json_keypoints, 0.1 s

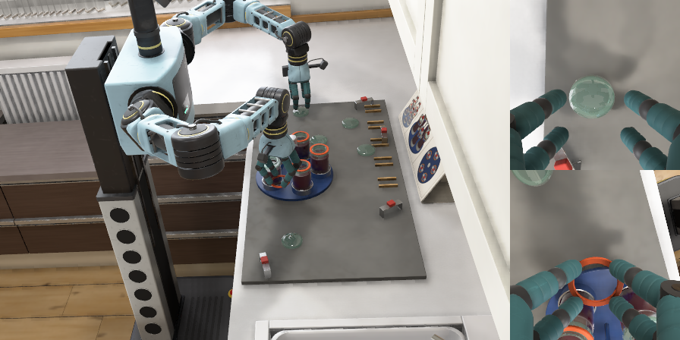R 365 -183 110, 1 0 -100, -93 38 -1, 22, tips 19 -18 131, 19 20 132, -19 20 132, -19 -19 132. L 418 275 64, 0 0 -100, 14 -99 0, 47, tips 18 32 131, 19 -32 131, -19 -32 131, -19 31 131. Base. Camera 456 -1433 1064, -10 80 -59, 99 5 -9
{"right": {"points": [364.4, -182.8, 230.5, 384.8, -190.9, 110.6, 345.8, -175.0, 110.3], "thumb": [18.9, -18.5, 131.2], "index": [18.6, 19.8, 131.7], "middle": [-18.6, 20.5, 131.6], "ring": [-18.6, -19.0, 131.8]}, "left": {"points": [417.9, 274.8, 184.0, 422.2, 241.3, 64.0, 413.0, 308.0, 63.9], "thumb": [18.4, 31.9, 130.8], "index": [18.6, -31.6, 131.3], "middle": [-18.6, -31.8, 130.8], "ring": [-18.6, 31.4, 131.0]}, "base": [0.0, 0.0, 0.000]}

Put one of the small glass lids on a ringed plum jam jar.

{"right": {"points": [349.5, -132.4, 256.1, 362.4, -137.3, 136.1, 337.2, -127.1, 136.0], "thumb": [18.1, -10.1, 128.5], "index": [18.6, 8.4, 127.9], "middle": [-18.6, 9.9, 127.7], "ring": [-18.6, -7.5, 127.4]}, "left": {"points": [417.9, 275.3, 183.8, 422.3, 241.6, 63.9, 413.1, 308.4, 63.8], "thumb": [18.4, 32.1, 130.8], "index": [18.6, -31.7, 131.4], "middle": [-18.6, -32.1, 130.8], "ring": [-18.6, 31.8, 131.0]}, "base": [0.0, 0.2, 0.000]}
